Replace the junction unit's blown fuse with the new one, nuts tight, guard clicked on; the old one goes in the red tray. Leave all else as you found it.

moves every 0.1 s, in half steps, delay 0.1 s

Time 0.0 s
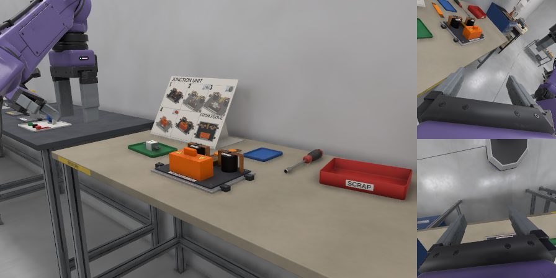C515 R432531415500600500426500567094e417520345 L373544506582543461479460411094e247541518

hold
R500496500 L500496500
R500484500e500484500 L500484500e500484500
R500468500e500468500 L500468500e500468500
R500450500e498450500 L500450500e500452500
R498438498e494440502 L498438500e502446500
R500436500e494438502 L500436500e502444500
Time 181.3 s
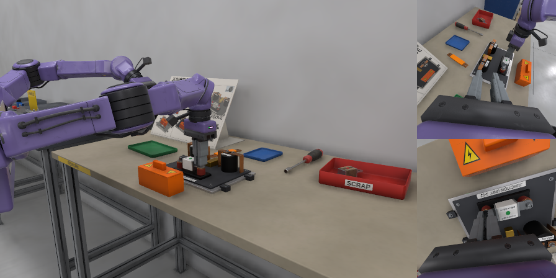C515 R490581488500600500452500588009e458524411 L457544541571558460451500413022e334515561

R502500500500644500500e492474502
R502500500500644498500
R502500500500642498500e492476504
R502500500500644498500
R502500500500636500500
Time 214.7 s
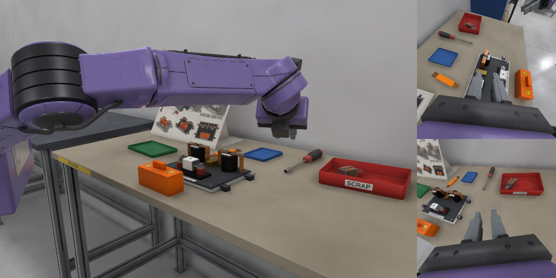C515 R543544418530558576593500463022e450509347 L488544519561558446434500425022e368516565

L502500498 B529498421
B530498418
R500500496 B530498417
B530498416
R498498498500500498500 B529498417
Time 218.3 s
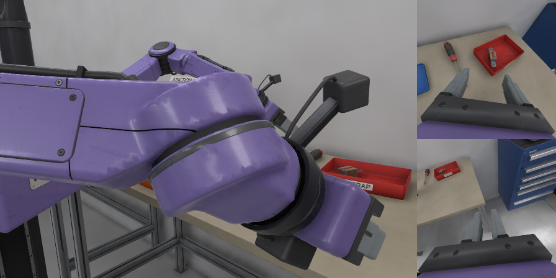C515 R535545321567557548559500419022e416509310 L561560491573563526534499406075e465501532

L513526599500414502500
L507518568500436502500
L502510540500462502500
L499504518
L498500506502494500500
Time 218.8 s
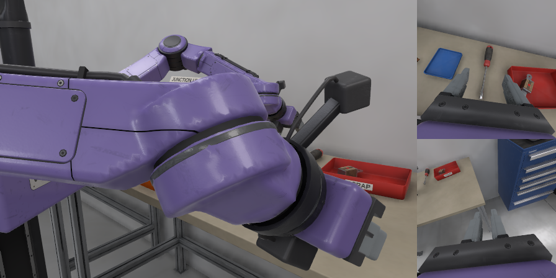C515 R535545321566557548559500419022e416509310 L563564508549565558577499436075e472500522

hold
hold
L502502502500500500481
L509508510
L523518521500502500500
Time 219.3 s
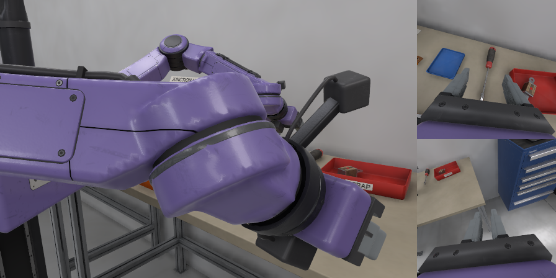C515 R535545321566557548559500419022e416509310 L563565509549564559578500437075e473500522

L542532542500504500500
L561546559500506500500
L574556574500508500500
L580560578500510500500
L576558576500510500500
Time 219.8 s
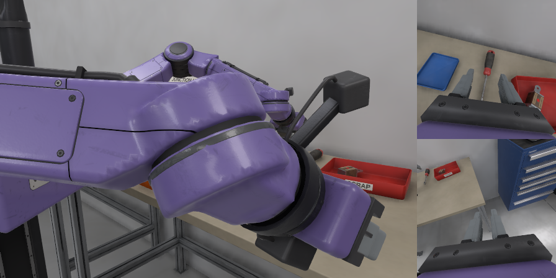C515 R535545321567557548559500419022e416509310 L575573519550564558575501434056e477509523

L569554570500508498500
L552548551500506498500
L534542534
L517534515
L506530506
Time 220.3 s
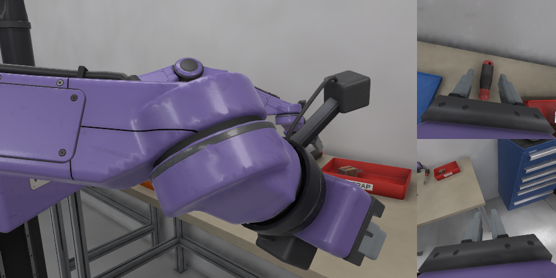C515 R535545321566557548559500419022e416509310 L587584532552564556573501431056e482520521

L500528500
L500526500
L500522500
L500516500500502500500
hold
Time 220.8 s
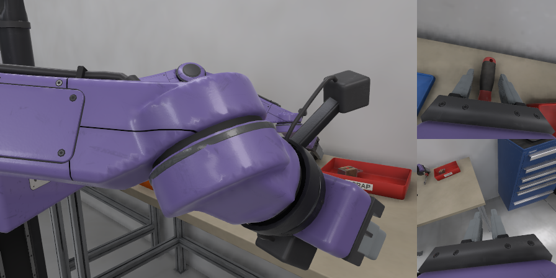C515 R535545321566557548559500419022e416509310 L587590532553564556572500431056e483522520

hold
hold
L500500500498500500460
L500500500498500500460
L500500500500500500460
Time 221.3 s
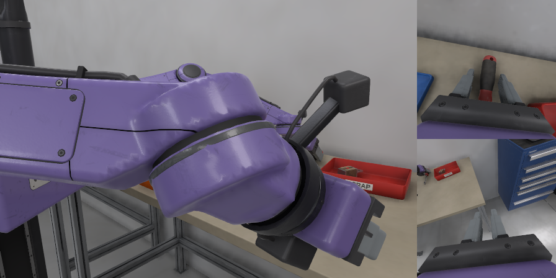C515 R535545321566557548559500419022e416509310 L587591532553564555572500430032e483522521

L500500500500500500490
L500500500500500500490
L500496500500500500490
L500488500
L500470500
L498450500
L496426496500502500500
